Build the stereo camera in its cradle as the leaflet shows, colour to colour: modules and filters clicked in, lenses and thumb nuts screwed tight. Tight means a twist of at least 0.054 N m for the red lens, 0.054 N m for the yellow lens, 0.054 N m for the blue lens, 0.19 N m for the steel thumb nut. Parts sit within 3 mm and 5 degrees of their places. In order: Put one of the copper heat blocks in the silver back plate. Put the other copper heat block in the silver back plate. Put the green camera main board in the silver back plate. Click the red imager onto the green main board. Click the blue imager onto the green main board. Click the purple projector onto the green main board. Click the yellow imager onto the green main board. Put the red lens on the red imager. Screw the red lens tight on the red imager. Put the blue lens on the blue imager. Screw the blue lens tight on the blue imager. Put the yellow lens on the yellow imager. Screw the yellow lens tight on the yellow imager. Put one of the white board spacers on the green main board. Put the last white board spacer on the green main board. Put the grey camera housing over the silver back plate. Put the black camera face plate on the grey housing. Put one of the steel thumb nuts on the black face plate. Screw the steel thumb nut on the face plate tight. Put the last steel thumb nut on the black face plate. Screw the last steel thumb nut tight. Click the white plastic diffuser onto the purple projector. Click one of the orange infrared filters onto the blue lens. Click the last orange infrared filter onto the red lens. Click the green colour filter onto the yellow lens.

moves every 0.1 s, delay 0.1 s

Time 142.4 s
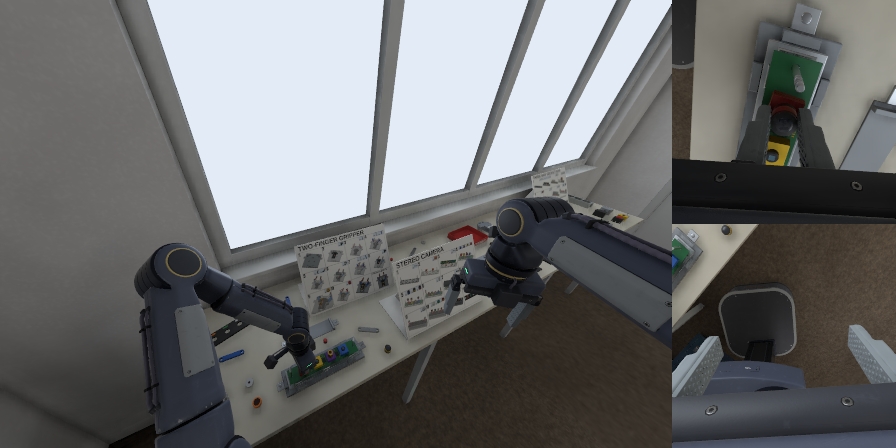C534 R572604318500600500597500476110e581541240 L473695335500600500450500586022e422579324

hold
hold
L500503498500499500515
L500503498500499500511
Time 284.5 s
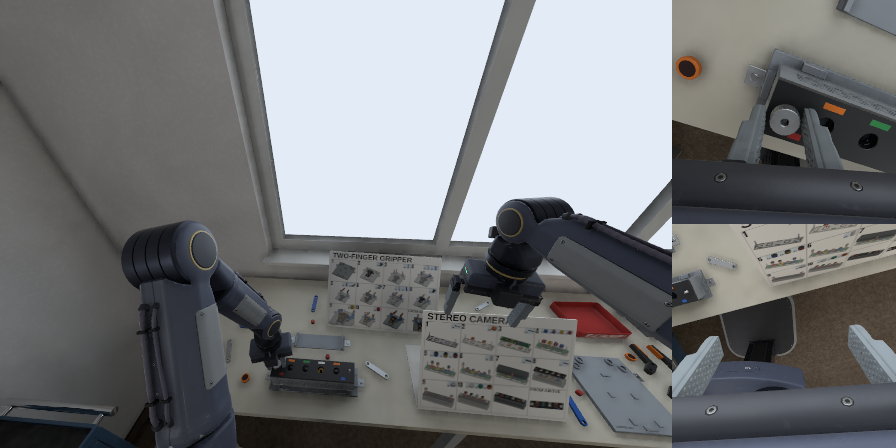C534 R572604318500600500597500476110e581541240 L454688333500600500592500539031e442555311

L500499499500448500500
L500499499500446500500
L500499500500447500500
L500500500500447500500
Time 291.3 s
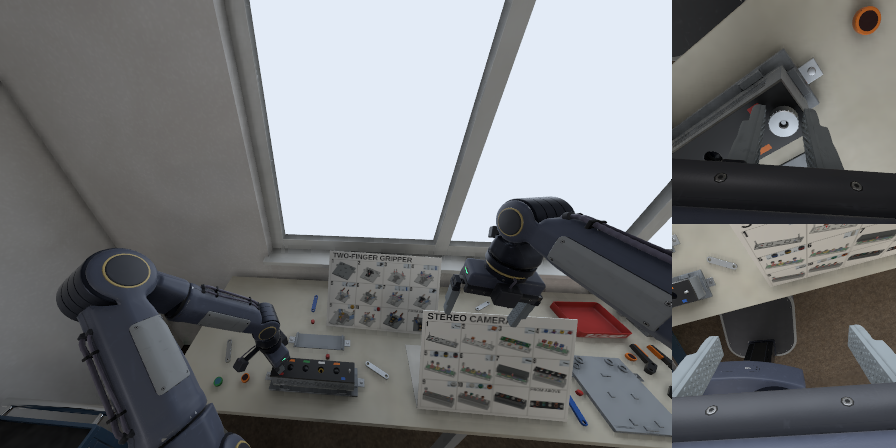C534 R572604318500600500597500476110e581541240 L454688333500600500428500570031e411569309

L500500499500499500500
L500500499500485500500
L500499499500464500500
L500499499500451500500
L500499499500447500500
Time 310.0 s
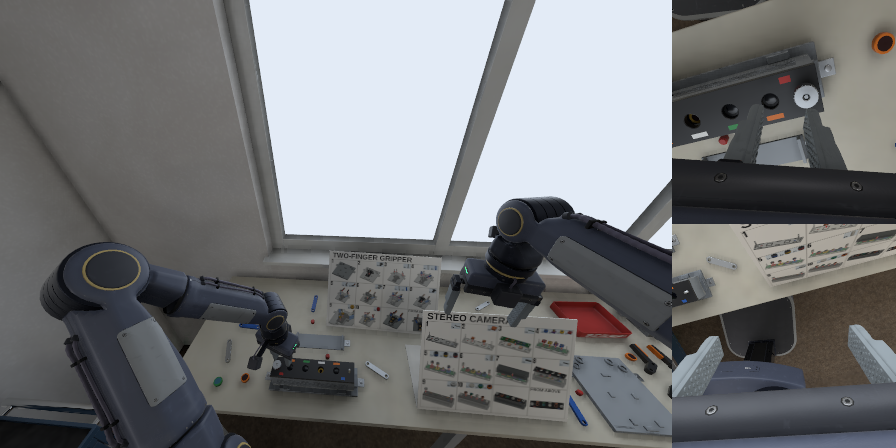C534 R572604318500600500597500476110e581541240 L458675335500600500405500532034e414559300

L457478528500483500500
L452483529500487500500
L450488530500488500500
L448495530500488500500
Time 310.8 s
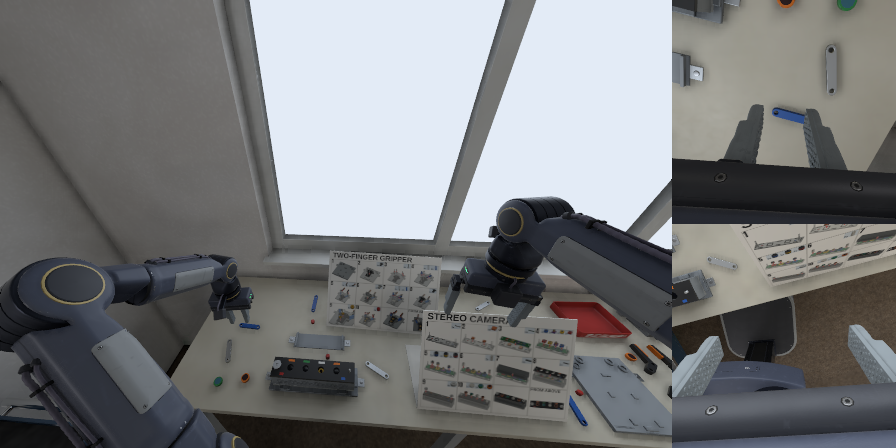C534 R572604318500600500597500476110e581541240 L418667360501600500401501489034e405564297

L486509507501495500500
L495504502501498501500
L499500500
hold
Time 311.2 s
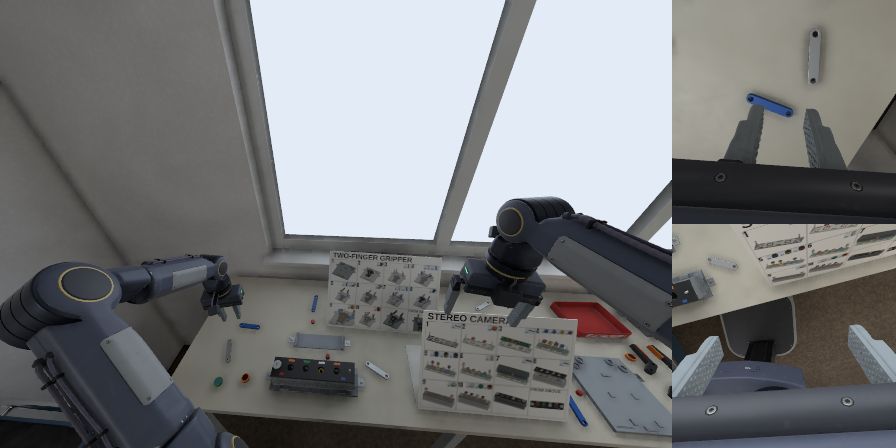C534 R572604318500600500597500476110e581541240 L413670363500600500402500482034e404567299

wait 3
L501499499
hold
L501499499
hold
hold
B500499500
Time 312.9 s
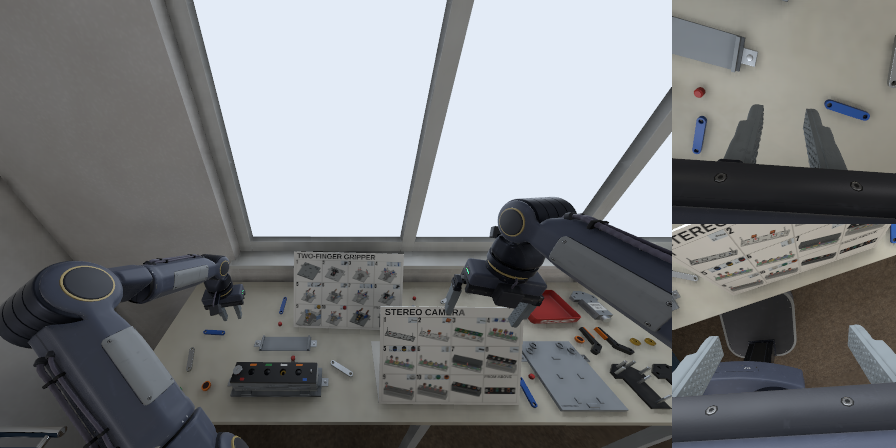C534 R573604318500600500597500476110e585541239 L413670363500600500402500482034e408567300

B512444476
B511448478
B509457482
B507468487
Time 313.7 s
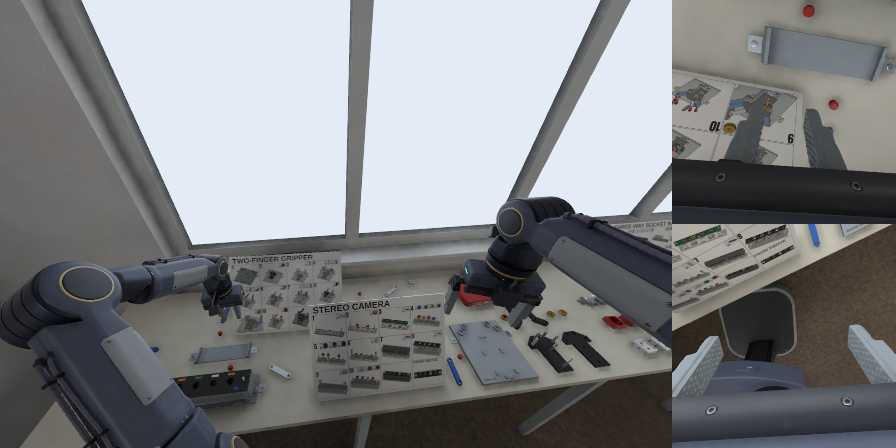C534 R572604318500600500597500476110e582541240 L412670363500600500402500482034e404567299

B513471487
B516460482
B519451478
B522445475
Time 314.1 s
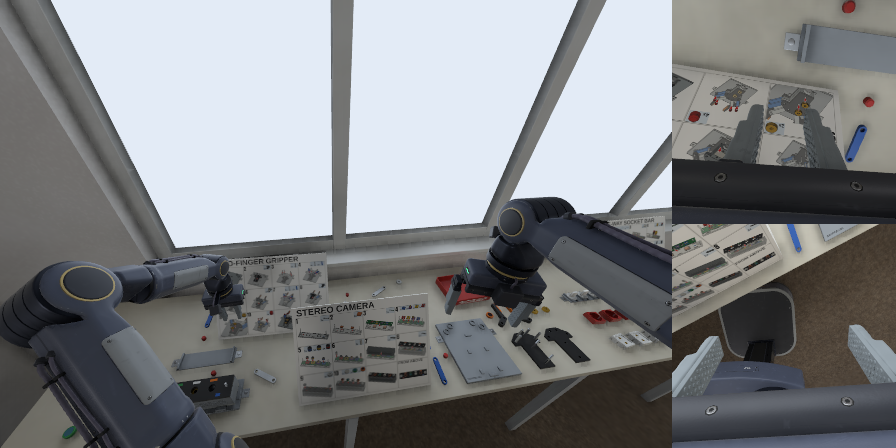C534 R573604318500600500597500476110e585541239 L413670363500600500402500482034e408567300

B523443474
B523443474
B522445475
B520450477
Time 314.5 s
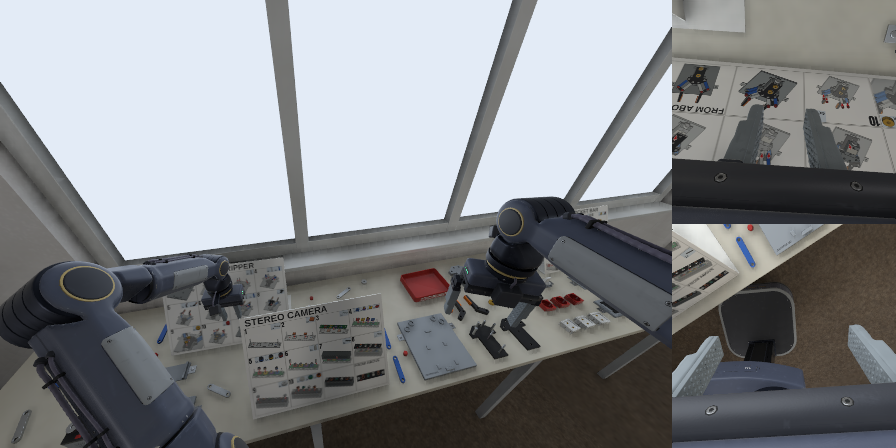C534 R572604318500600500597500476110e584541239 L413670363500600500402500482034e408567300

B517459481
B513468486
B509479491
B504491496
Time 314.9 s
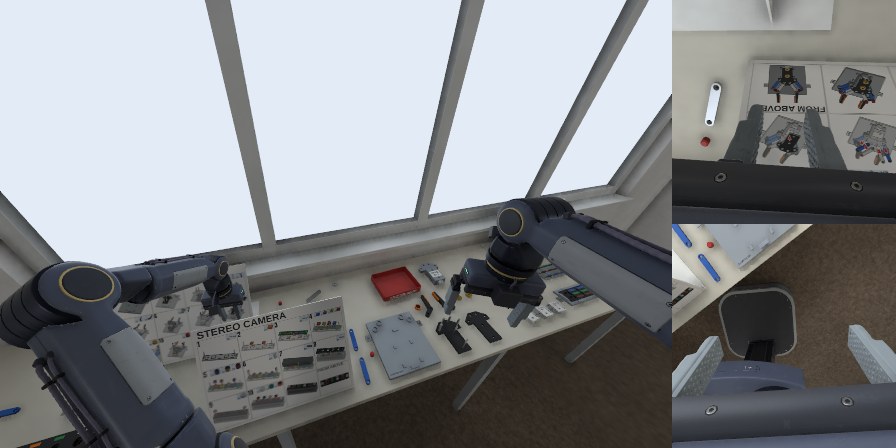C534 R572604317500600500597500476110e581541239 L412670363500600500402500482034e404567299

B504493496
B509486493
B517474488
B523463483
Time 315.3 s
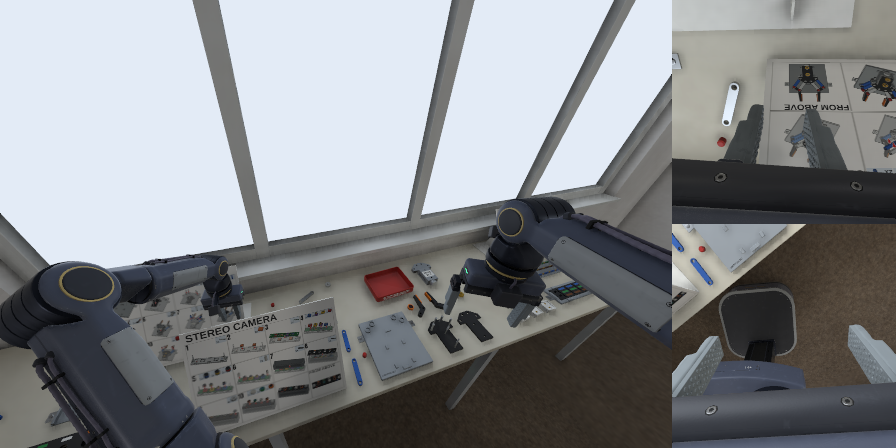C534 R573603318501600500597499476110e585541241 L413671363500600500402501482034e408567301

B528456479
B531451476
B532448475
B533447474
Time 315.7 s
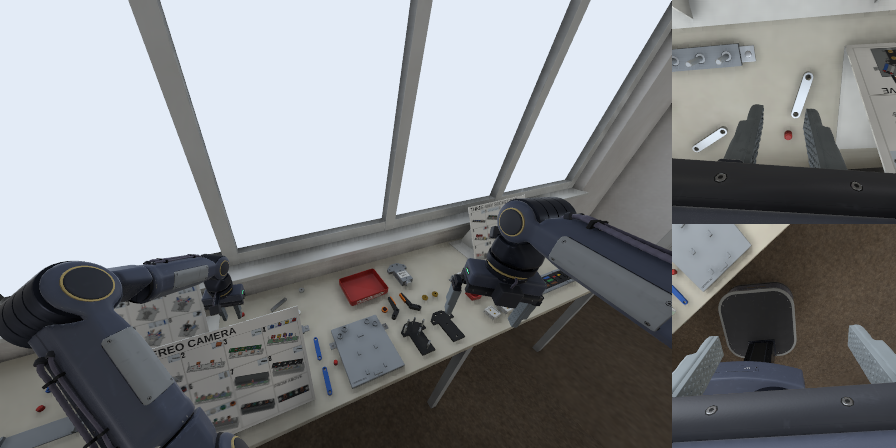C534 R573604318500600500597500476110e585541240 L413671363500600500402500482034e408567301

B531450475
B529453477
B524461481
B519469485
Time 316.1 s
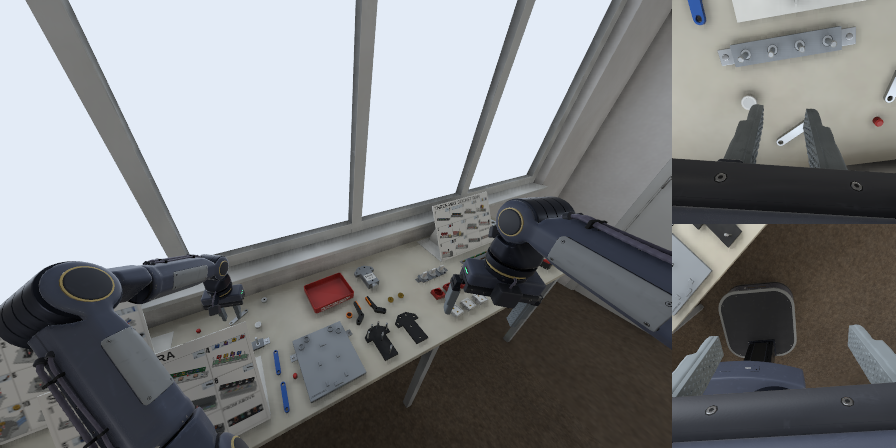C534 R572604317500600500597500476110e583541239 L412670363500600500402500482034e406567300

B513480490
B506492496
hold
hold
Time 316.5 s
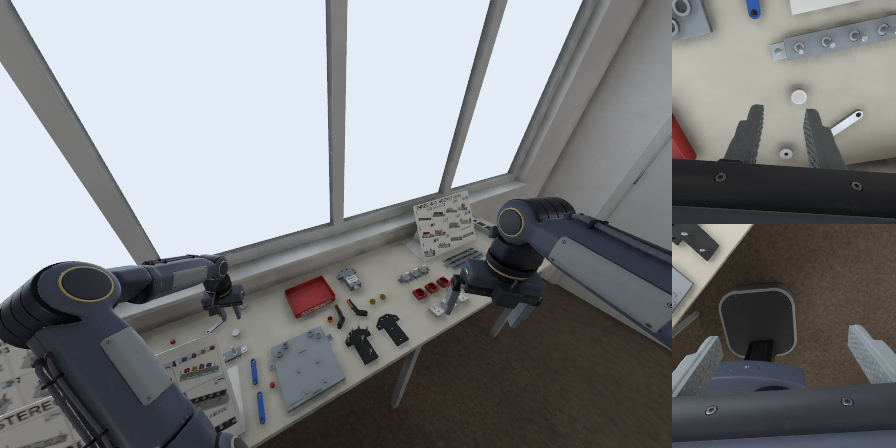C534 R572604317500600500597500476110e580541239 L412670363500600500402500482034e403567298

hold
hold
hold
hold
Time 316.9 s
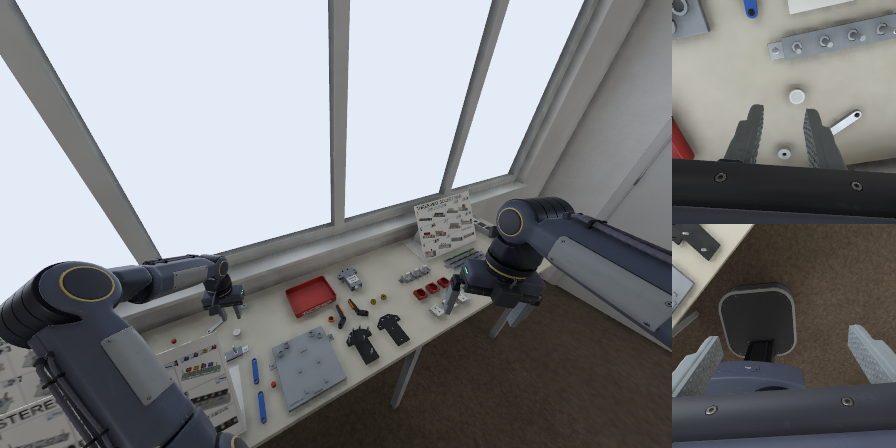C534 R572604318500600500597500476110e581541240 L413670363500600500402500482034e404567299

hold
L497498509500499500500
L492498522500497500500
L486503534500492500500
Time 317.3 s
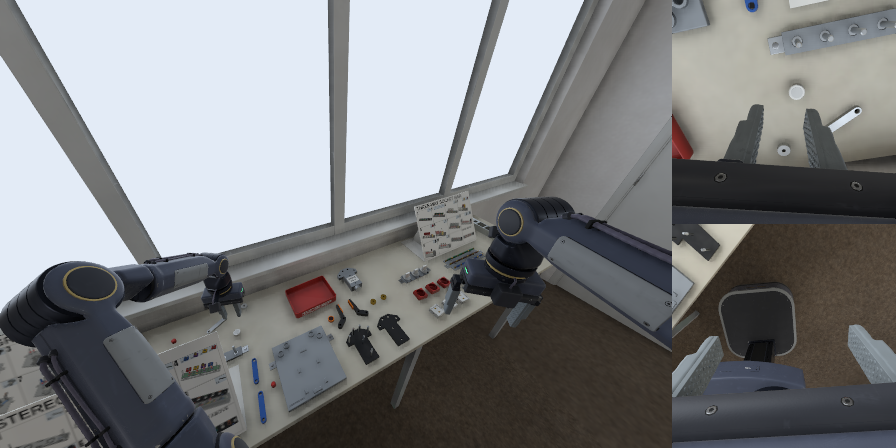C534 R572604318500600500597500476110e581541240 L411670368500600500402500480034e403570302

L482509541500488500500
L482519543500485500500
L484527540500484500500
L488529534501486501500
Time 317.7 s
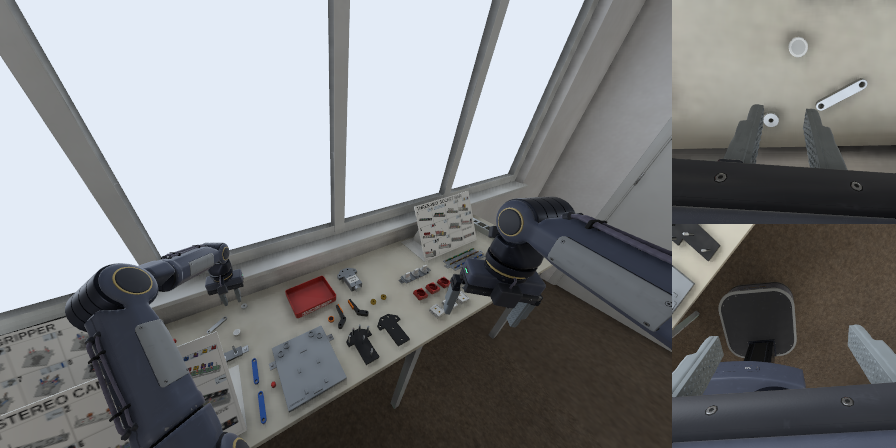C534 R572604318500600500597500476110e581541240 L403678386501600499408500460034e404585316

L492528528501490501500
L496521519501494501500
L498515510501496501500
L500507504
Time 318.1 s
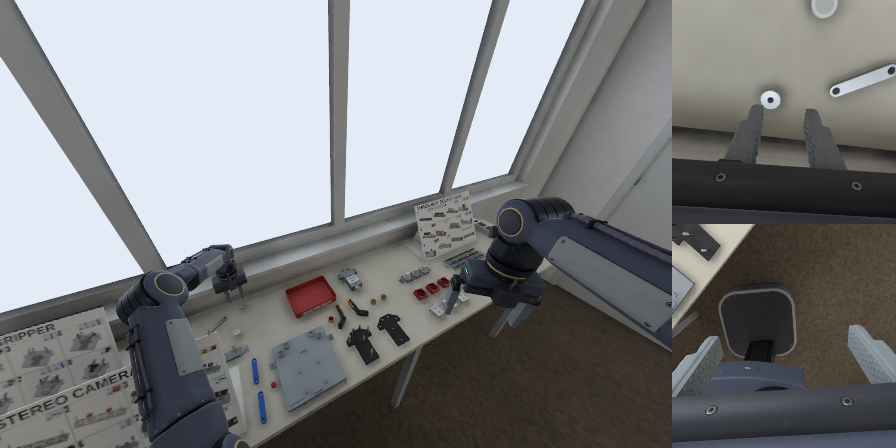C534 R572604317500600500597500476110e581541239 L401688395500600499414500450034e407597324

hold
hold
hold
L501506502502500501500
L502514504504500502500
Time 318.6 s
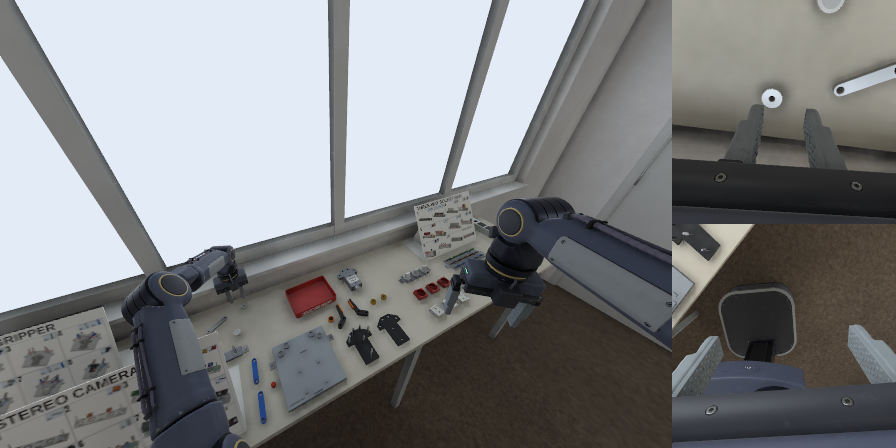C534 R572604317500600500597500476110e581541239 L401689396499600500414500450034e407598325

L503519504505500503500
L503521505506500503500
L503522505506500503500
L502522504505500503500
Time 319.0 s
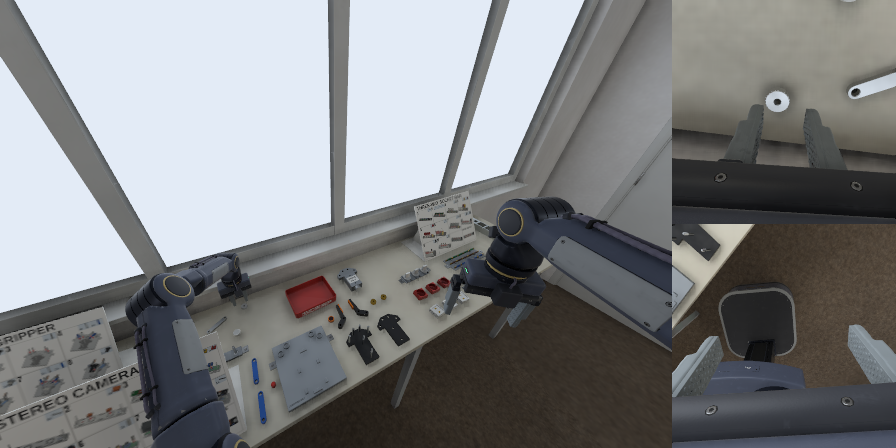C534 R572604317500600500597500476110e581541239 L402698399496600508414500450034e407601326

L502518502503500502500
L502514501
L501506500
L500502499
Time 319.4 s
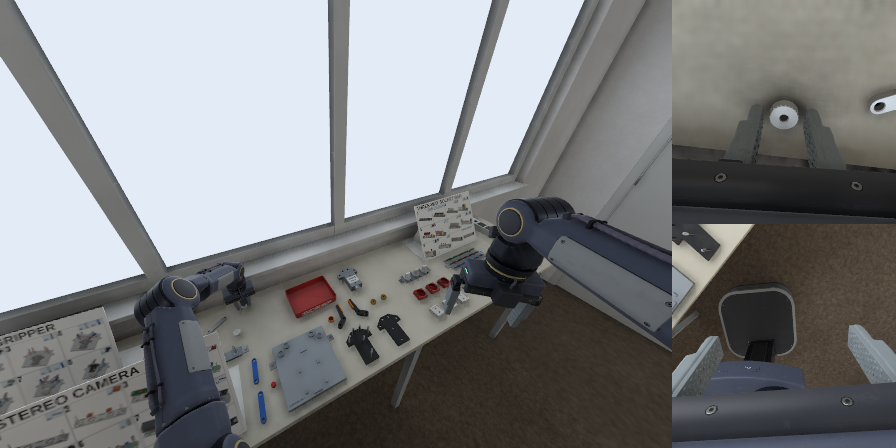C534 R572604317500600500597500476110e581541239 L403706400493599512414500450034e408605327

hold
hold
L501498499501500500465
hold
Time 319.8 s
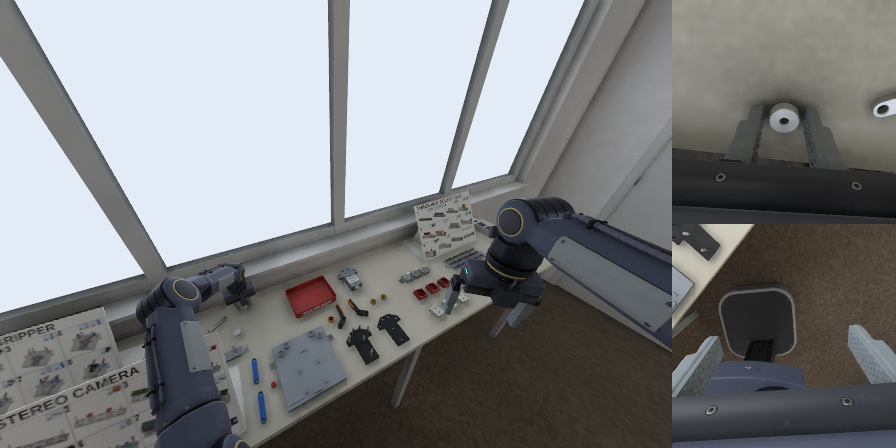C534 R572604317500600500597500476110e581541239 L402706400493599512414500450034e408605327

hold
hold
hold
hold
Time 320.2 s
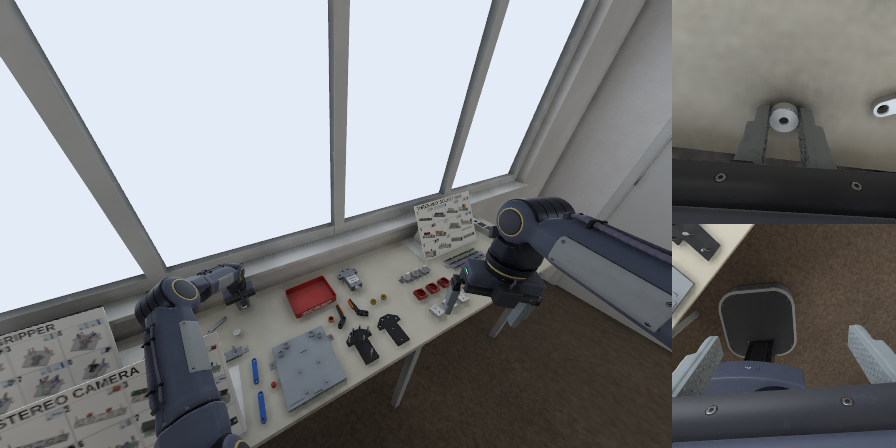C534 R572604317500600500597500476110e581541239 L402706400493599512414500450024e408605327

L500497498
L501488496498500499500
L503478495496500498500
L504470494494500497500
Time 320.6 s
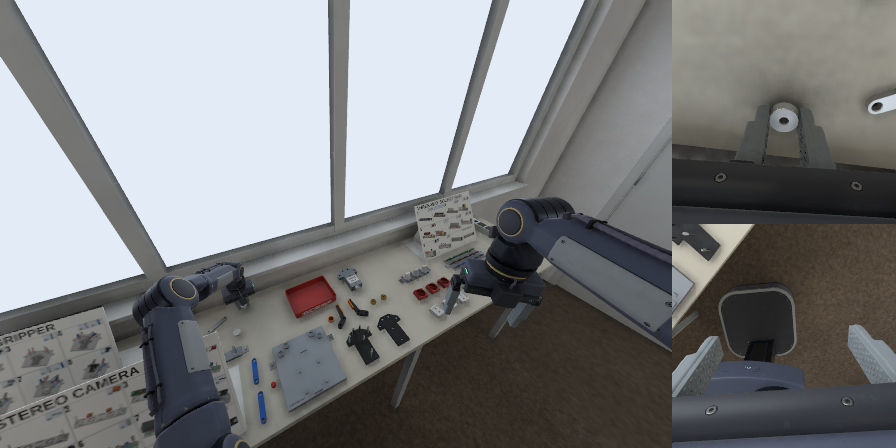C534 R572604317500600500597500476110e581541239 L403702399495599509414500450023e408602326

L504466492493500496500
L503471493494500496500
L502478495496500497500
L502488497
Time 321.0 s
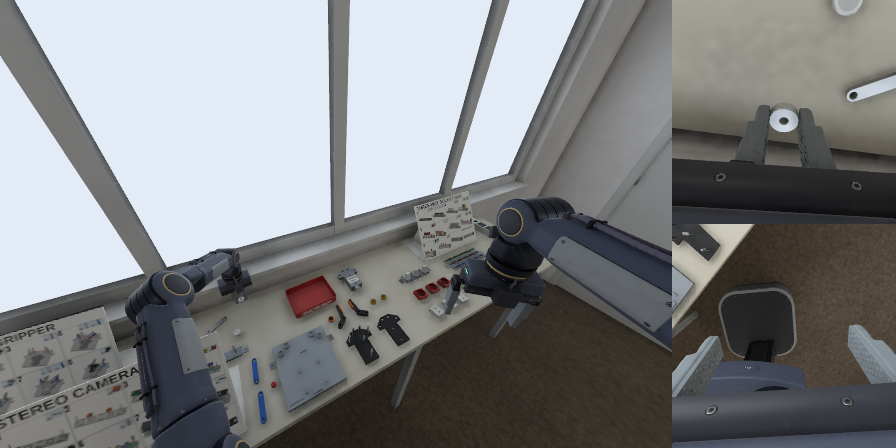C534 R572604317500600500597500476110e581541239 L404690397500600501414500450023e408597325

L501496498499500500500
L501499499
hold
L500498499
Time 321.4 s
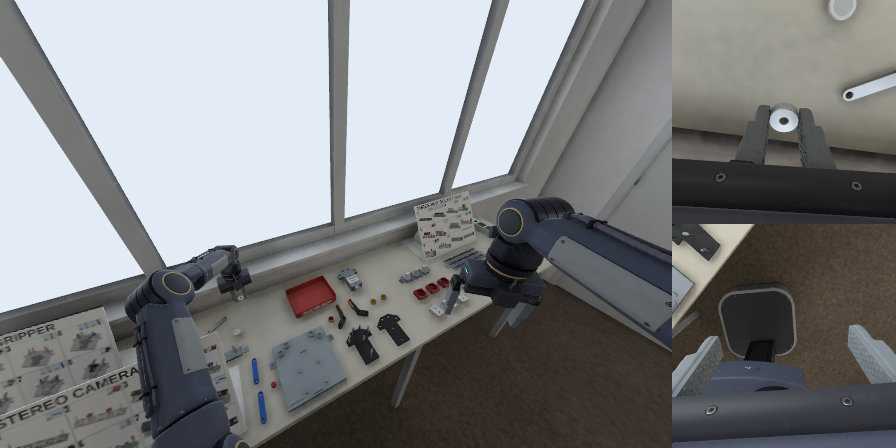C534 R572604317500600500597500476110e581541239 L404689396500600500414500450023e408597325

L500493497500494500500
L499488496500486500500
L499485495500477500500
L499484493500470500500
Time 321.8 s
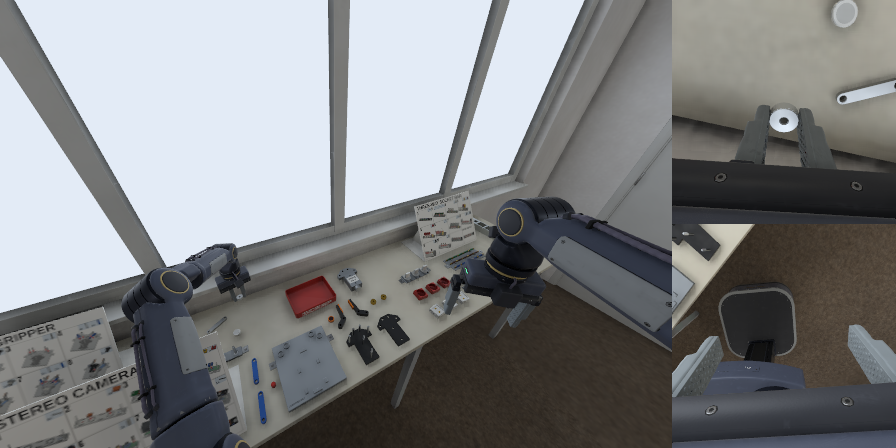C534 R572604317500600500597500476110e581541239 L404685395500600500426500433023e408594324

L498485493500467500500
L497486493500466500500e500489494
L498487492500465500500
L498488492500466500500
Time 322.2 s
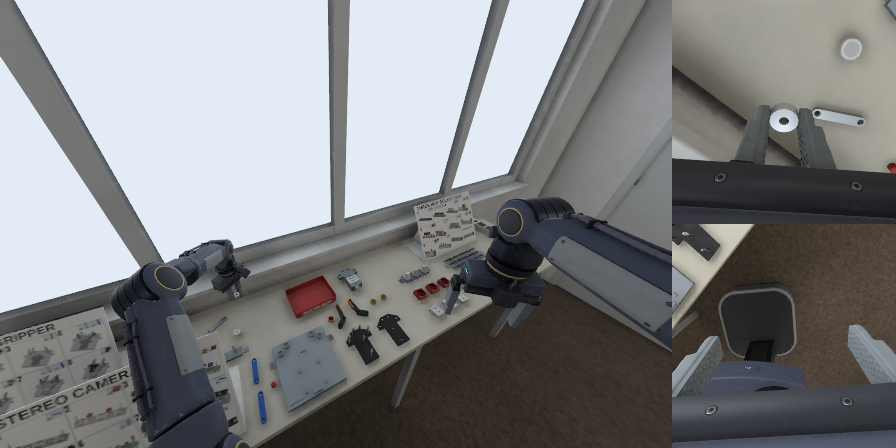C534 R572603317500600500597500476110e581541239 L402679393500600500468500405023e409588321

L498488493500466500500
L497488492500465500500
L498488492500465500500
L498489492500466500500
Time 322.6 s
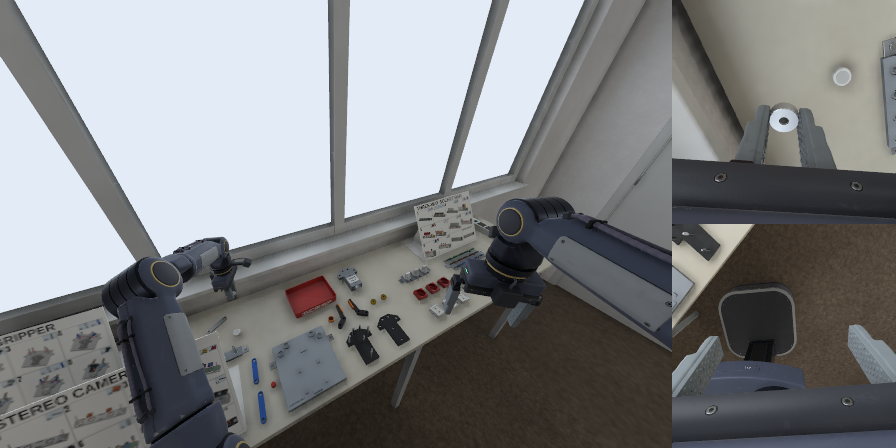C534 R572603318500600500597500476110e581541240 L401675390500600500520500402023e410582319

L497488492500465500500
L497488493500466500500
L497489493499466500500
L497489492499466500500
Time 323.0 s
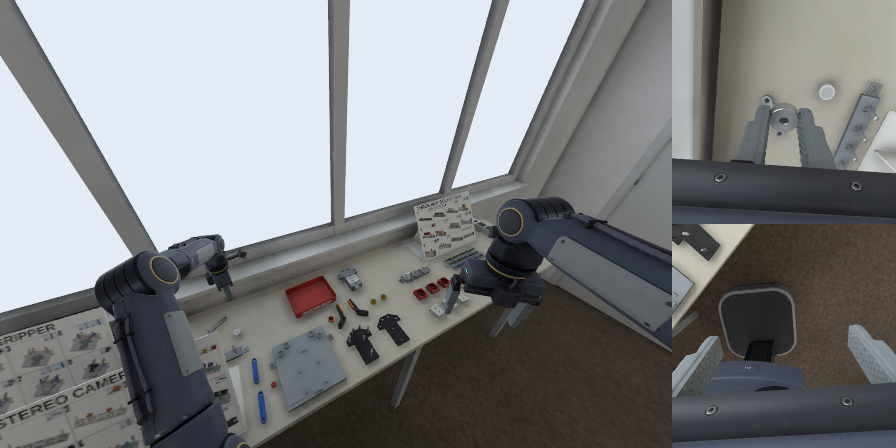C534 R572603318500600500597500476110e581541240 L400670387500600500566500425023e413577317

L497488491500465500500
L497488491500466500500
L496487491500465500500
L496488491500466500500
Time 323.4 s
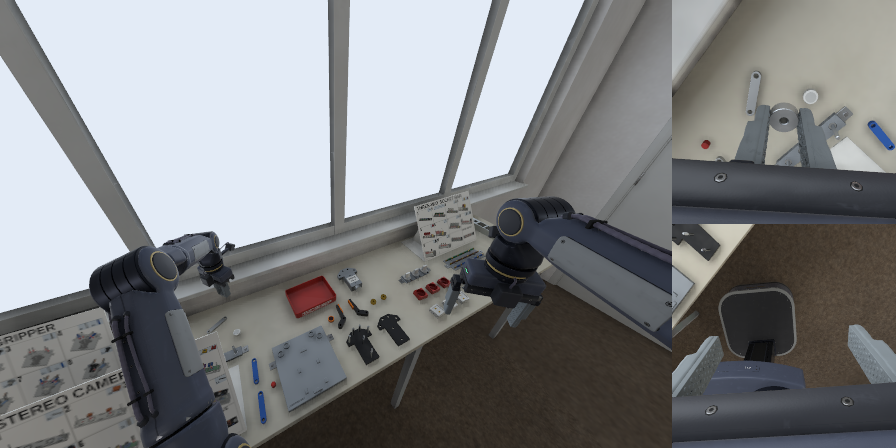C534 R572603318500600500597500476110e581541240 L398665383500600500595500469023e415572315

L495487491500466500500
L495487490500467500500
L494487489500466500500
L493486489500465500500
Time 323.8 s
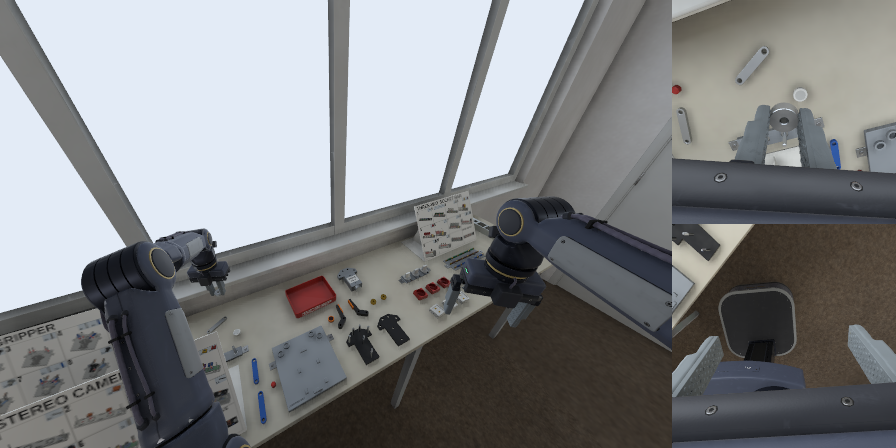C534 R572603318500600500597500476110e581541240 L395660380500600500598500522023e417567312

L492485488500466500500
L491484487500466500500
L490483486500466500500
L489482486500466500500e501491490
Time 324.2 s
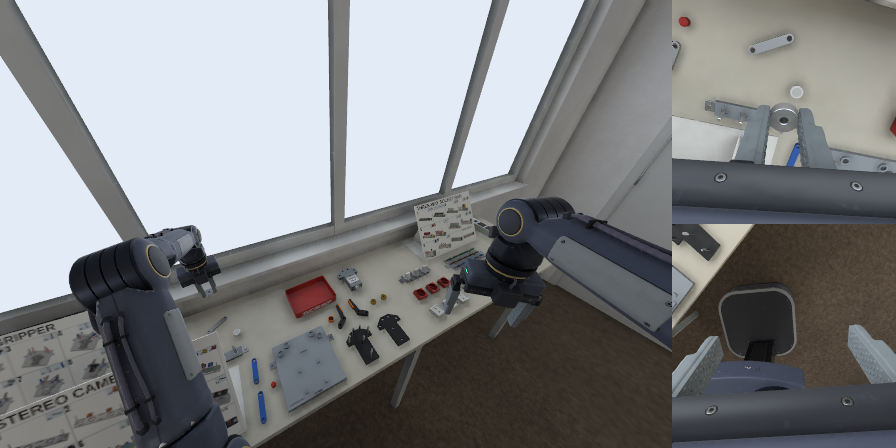C534 R572603318500600500597500476110e581541240 L391654375500600500574500567023e419563309

L488481484500465500500e500491489
L486481483500465500500
L486480482500466500500
L486480482500467500500
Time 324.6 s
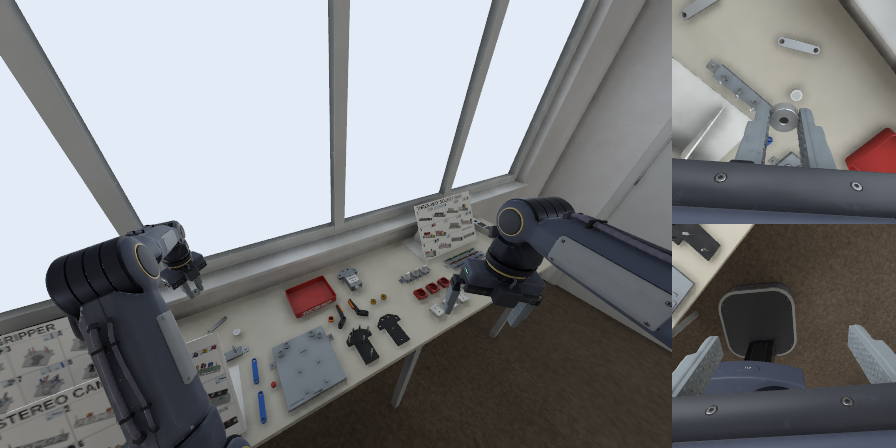C534 R572603318500600500597500476110e581541240 L385646368500600500530500595023e420558303

L484478481500466500500
L483478480500466500500
L483478480500466500500
L484479480500466500500
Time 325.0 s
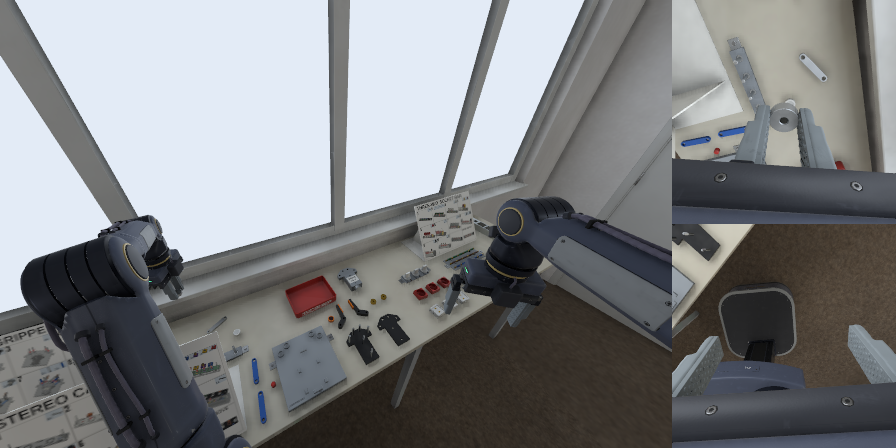C534 R572603318500600500597500476110e581541240 L378636360500600500478500598023e421554298

L486481482499470500500
L488484485500475500500
L491488489500482500500
L494492492500488500500
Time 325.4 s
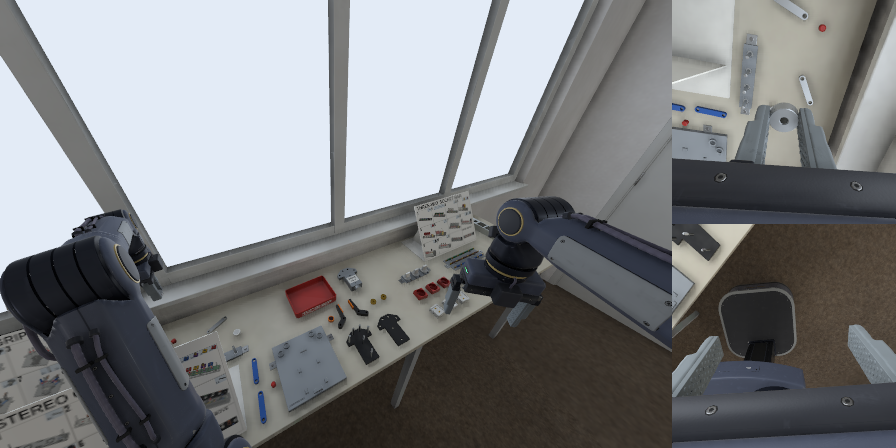C534 R572603318500600500597500476110e581541240 L372630354500600500443500582023e421553296

L498495496500494500500
hold
hold
hold
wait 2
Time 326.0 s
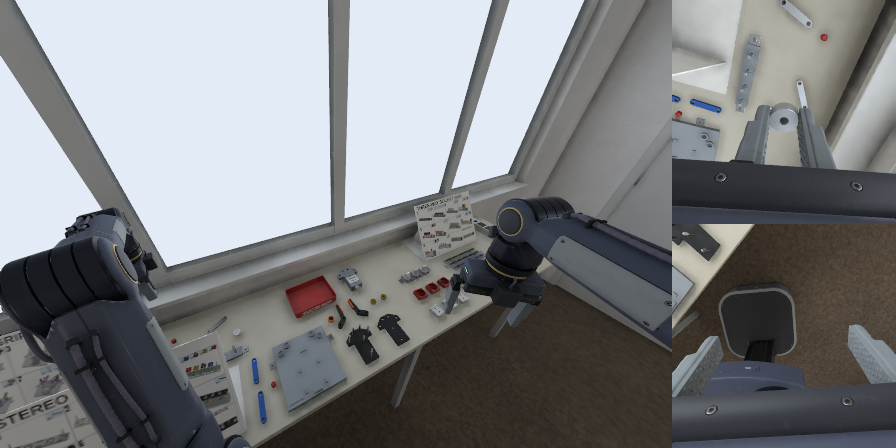C534 R572603318500600500597500476110e581541240 L371629353501600500439500579023e421552295

L501500498
hold
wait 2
B500501503
B499506513
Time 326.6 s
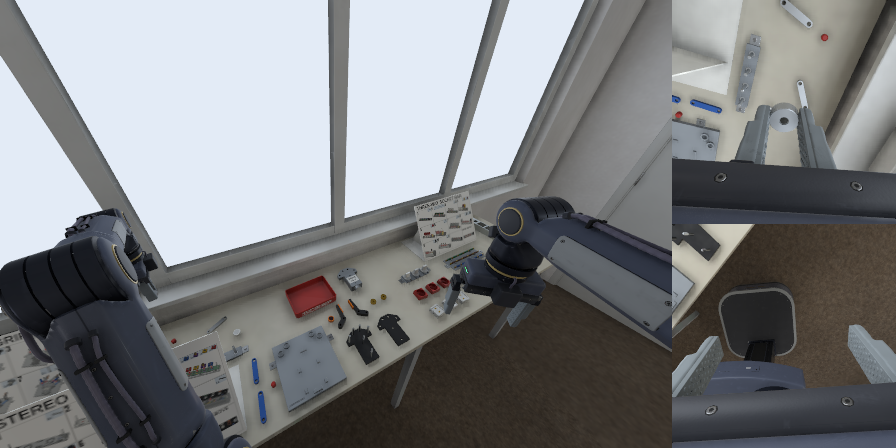C534 R572603318500600500597500476110e581541240 L371629353501600500439500579023e421552295

L500499499 B497513527
B494520541
B493525552
B492530562
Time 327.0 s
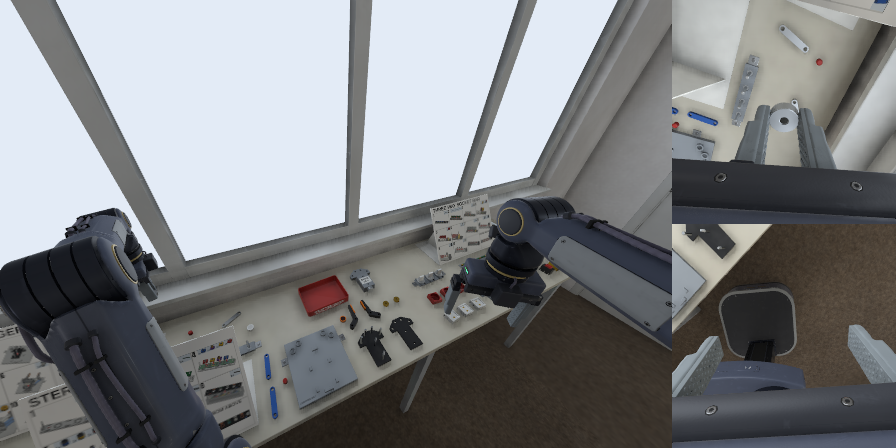C534 R572604317500600500597500476110e579541241 L371629353500600500439500579023e417552293

B491532568
B489535573
B489534572
B490532568
